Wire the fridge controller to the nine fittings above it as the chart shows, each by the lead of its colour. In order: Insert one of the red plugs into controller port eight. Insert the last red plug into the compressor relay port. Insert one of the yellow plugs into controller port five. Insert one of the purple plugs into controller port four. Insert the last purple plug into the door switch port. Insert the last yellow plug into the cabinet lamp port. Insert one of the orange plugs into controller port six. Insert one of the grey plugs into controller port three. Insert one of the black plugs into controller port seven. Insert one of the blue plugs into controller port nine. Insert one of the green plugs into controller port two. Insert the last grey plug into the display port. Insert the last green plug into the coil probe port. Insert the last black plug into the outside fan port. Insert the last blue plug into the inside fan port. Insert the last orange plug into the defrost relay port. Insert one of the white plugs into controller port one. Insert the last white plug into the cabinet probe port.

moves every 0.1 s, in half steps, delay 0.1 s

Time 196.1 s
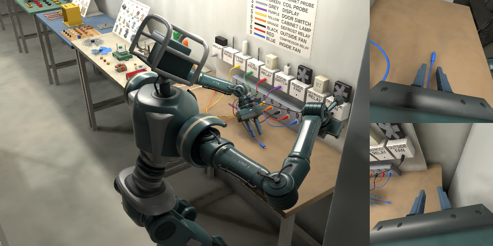C531 R626689542551571549569500427030e561676455 L576741618529571436409500459025e490690682

hold
L506504489
L509508475500500500497
L515516458499502501507
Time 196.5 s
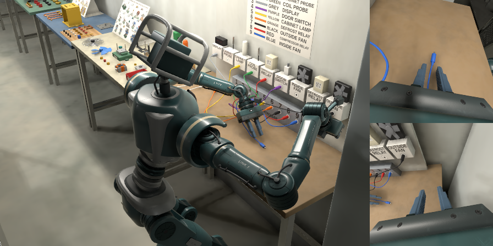C531 R626689542551571549569500427030e561676455 L576741617530571436409500459024e491690682

L518522449
L516526459
L510526473
L506518489
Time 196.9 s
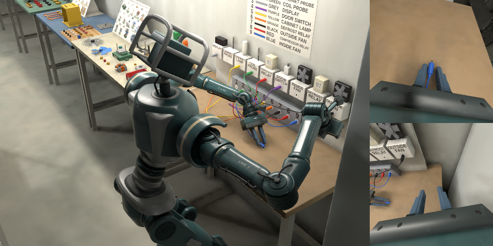C531 R626689542551571549569500427030e561676455 L579746608528571435409499460022e497693678

L501512493
L500514494
L500514494500500500478
hold
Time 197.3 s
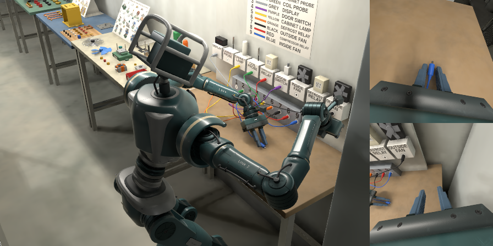C531 R626689542551570549569500427030e561676456 L579747607529570435409500459019e498694677

hold
hold
L501512496
L500504497
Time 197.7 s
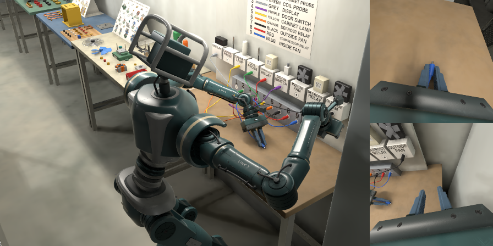C531 R626689542551570549569500427030e561676455 L580747607529570435409500459012e498694677

L500492497
L500472497
L501454499
L501458501
